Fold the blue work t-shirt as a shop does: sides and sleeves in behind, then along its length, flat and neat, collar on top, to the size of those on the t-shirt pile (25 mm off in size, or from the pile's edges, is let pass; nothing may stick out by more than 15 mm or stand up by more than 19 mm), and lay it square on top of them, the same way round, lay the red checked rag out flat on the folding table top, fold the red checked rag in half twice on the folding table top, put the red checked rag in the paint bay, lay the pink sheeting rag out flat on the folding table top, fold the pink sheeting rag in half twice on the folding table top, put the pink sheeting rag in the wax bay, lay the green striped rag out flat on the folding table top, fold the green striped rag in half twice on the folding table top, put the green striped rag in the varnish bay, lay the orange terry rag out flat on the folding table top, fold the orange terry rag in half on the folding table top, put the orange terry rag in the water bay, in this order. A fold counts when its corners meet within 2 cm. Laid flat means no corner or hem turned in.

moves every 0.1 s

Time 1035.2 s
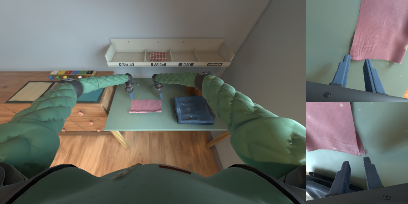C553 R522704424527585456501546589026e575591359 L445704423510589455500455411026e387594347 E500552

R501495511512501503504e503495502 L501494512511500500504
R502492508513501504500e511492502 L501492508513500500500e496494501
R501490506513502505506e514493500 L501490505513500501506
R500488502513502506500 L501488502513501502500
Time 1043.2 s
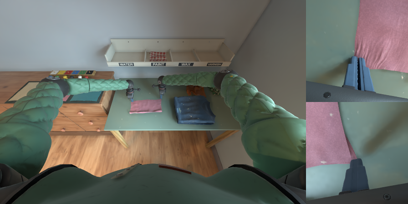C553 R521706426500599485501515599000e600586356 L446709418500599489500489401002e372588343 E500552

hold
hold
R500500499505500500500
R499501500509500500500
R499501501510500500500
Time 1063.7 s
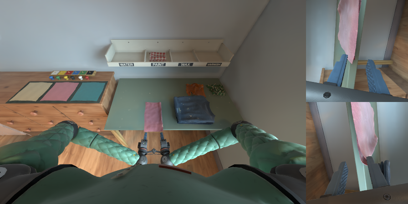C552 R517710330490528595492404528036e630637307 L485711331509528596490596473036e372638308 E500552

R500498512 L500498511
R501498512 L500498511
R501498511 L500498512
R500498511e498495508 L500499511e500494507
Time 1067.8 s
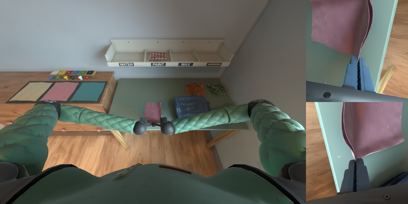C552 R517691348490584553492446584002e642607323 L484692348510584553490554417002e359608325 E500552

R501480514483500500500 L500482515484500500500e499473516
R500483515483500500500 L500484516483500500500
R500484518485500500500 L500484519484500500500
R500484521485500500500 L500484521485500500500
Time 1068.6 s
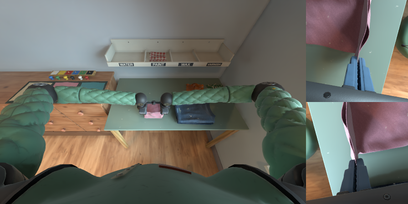C553 R517680366490599510492489599002e641588334 L484680367509599510491511401002e361590336 E500552

R500498524487500500500 L500498525487500500500e514492514
R499501523488500500500 L500501524488500500500
R500502524489500500500e482499513 L500502523488500500500
R500503524489500500500e481501513 L499503523488500500500
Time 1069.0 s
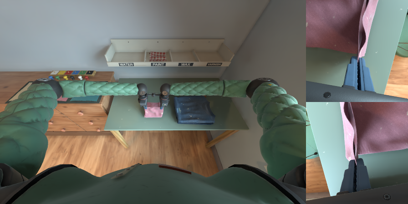C553 R517680377490599491492509599002e635586339 L484681378509599491491491401002e367587340 E500552

R500504522489500500500e479505512 L500504522489500500500
R501506521489500500500e478509511 L500506520490500500500
R500508520490500500500e477509511 L500508518490500500500
R500511518490500500500 L500510518490500500500
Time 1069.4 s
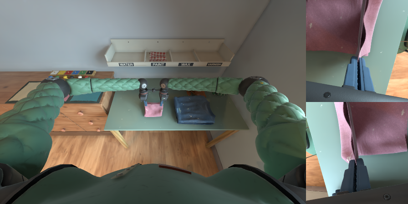C553 R517683387490596474492525596002e628587343 L485684387510596474491475404002e374589344 E500552

R500512517491500500500 L500511517491500500500
R500512516491500500500 L500513515491500500500
R499512514492500500500 L500512514492500500500
R498512512493500500500 L500511513493500500500
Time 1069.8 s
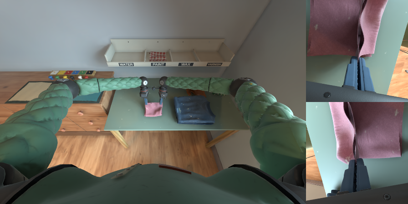C553 R517689394489591461492538592002e619592346 L485689394510592461491462408002e382594346 E500552

R499511511494500500500 L500511512494500500500
R500511511495500500500 L500511511495500500500
R501511510496500499500 L500510511496500500500
R500510508496499499500 L500509509496500501500
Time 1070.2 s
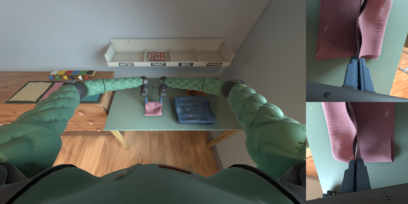C553 R517695400490588453492546588002e611596347 L485695400510588453491454412002e390598348 E500552

R500507506497500500500 L500507506497500501500
R499505504498500500500 L500505504498500500500
R500501502499500500500 L500502501
hold
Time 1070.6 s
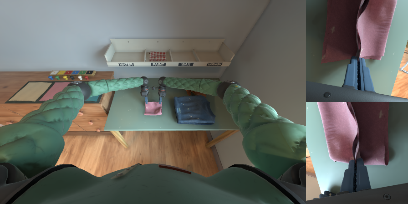C553 R516698402490586450492550586002e607599348 L485698402510586450491451414002e394600348 E500552

hold
hold
R500500500499500500500 L500501501499500500500
R500501502 L500503503e518504505
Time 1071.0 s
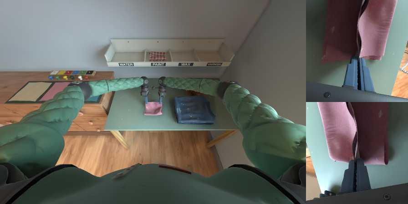C553 R517698402490586449492550586002e607599348 L485698403510586449491450414002e395600349 E500552

R499503504498500500500 L500504505498500500500
R499504506497500500500 L499504507498500500500
R499504505497500500500 L499505506497500500500
R499504505498500500500 L499504506497500500500
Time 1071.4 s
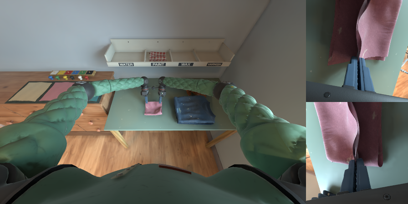C553 R516700405490583446492554584002e602601349 L485701405510584446491447416002e400602350 E500552

R499504504498500500500e475505506 L499504505498500501500
R499504503497500500500e474506506 L499504505498500501500
R500503504498500500500 L500505504498500500500
R500503504498500500500 L499505504498500500500
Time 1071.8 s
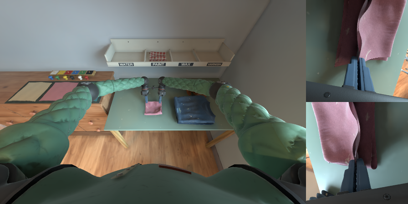C553 R516702407489581443492557582002e597601350 L484703408510582443491444418002e405603350 E500552

R500502504498500499500 L499504504498500500500
R500502502498499499500 L500503503498500500500
R500502502498499500500 L500502502498500500500
R499502501 L499500501
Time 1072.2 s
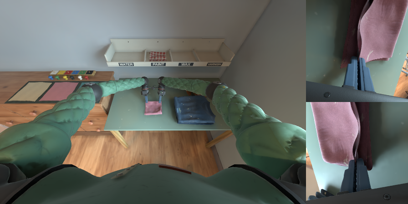C553 R516704409490579440491560580002e592603351 L484705410510580440491441420002e409605351 E500552

hold
L500499499500500500500
hold
hold
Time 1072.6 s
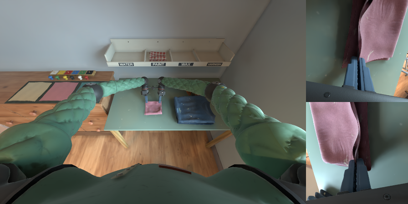C553 R516704409490579440491560580002e592603351 L484706410510579440491441420002e410605351 E500552

hold
hold
R500497499500500500514 L500497499500500500514
R500496499 L500496499
R500496500 L500495500
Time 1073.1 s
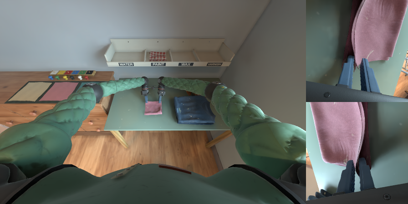C553 R516704409490579440491560580016e592603351 L484705410510579440491441420016e410605351 E500552

R500496501 L500495501
R500496504 L500496504
R501497507500500500504 L500497507500500500504
R500497510 L500498510
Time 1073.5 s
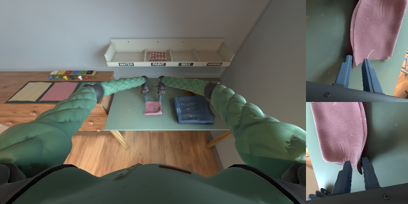C553 R516703412490579440491560580020e590603352 L484704413510579440491440420020e412605352 E500552

R499497511500501500504 L500498512500500500504
R499496512503500500500 L500497513503500500500
R501496512506500500505 L500495513507500501505e518495505
R501492513511500499500 L499491513512500501500e503490505
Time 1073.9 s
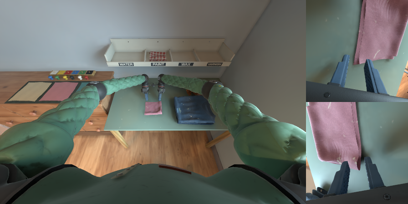C553 R516702417490581443491557582029e588602352 L484704418510582443491444418029e415603353 E500552

R501489511516500499500 L499487512515500500500e491489503
R503487507517500500500 L497487506517500500500e480490500
R506486502517500500500 L495486502518500500500e474489498
R509486497517500500500e529486496 L490486497517500500500e470489495
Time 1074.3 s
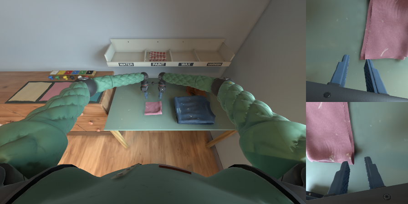C553 R517698421491593464492535593029e601595352 L483699422509593465491466406029e401596352 E500552

R513485493517500501500e532486494 L487486493516500500500e468489493
R512488491514500501500 L487487491513500499500
R508491492509500500500 L491490491509500499500
R505495495504500500500 L495495495505500500500
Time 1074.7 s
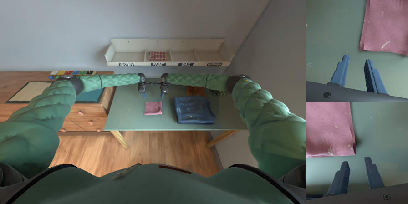C553 R522693418490598484492515599029e616588349 L478694420510598485491485401029e385590349 E500552

R502498498
hold
R500499499500500500500
R500498498501500500504 L499497498
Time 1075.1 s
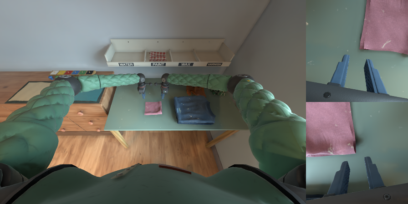C553 R522693418490598485492514599029e617588348 L478694419510599486491487401029e385590349 E500552

R498498496501497500500 L495494495502500500500
R495498494501493499510 L490492492503500500505
R491498492503488499500 L484490488505500500500
R490499492504485499507 L480489485507500500500
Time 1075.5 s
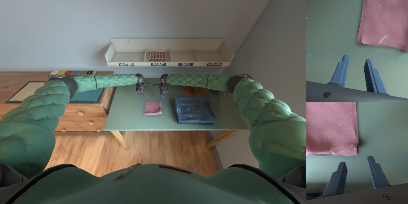C553 R520693416492599487481511598039e616588349 L474691416509599491491491401029e378588346 E500552

R490499492504484499500 L479489482507500500500
R489499493504484499506e485500507 L480490481507500500503e477493488
R489500493503484499500e484500507 L481491482507500500500e478493488
R490499494504484499506e485501506 L482491482507500500500e479495487
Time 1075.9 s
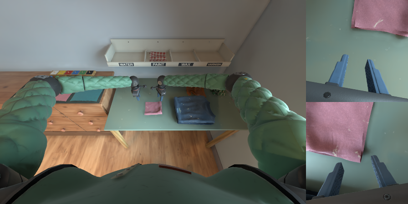C553 R516693413496600491458507591052e614586351 L465687409510600502491503400032e365583340 E500552

R491500493504484499500e487502505 L483492481507500500500
R491499493504483499507 L484491480507500500500
R491500492504483499500 L485493479507500500500
R491500494504484500506 L486494479507500500500
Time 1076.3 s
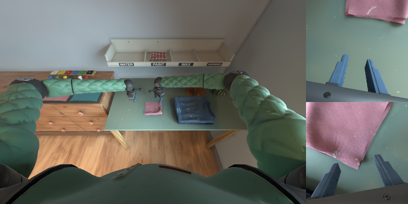C553 R512694410500600497437502577065e611585352 L458685401510599513491514401032e353581331 E500552

R492500495503484500500 L487496477507500500505
R492500495503484499503 L488497476507500500503
R491501493502484500500 L488497475507500500500
R491501493500483500503e486501505 L488497474507500500500e485500483
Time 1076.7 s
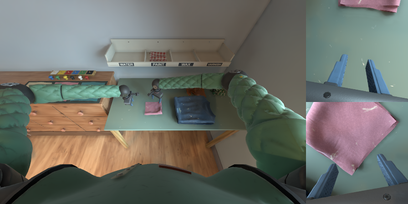C553 R508695408500600501420500560074e609585353 L452683391510597524491524403035e344581322 E500552

R491502493500483500500e484501506 L487498473508500501500
R490503494500483500503 L487499472508500501500
R491505494500483500500 L488499471507500500500
R492505495500484500504 L490497472507500500504
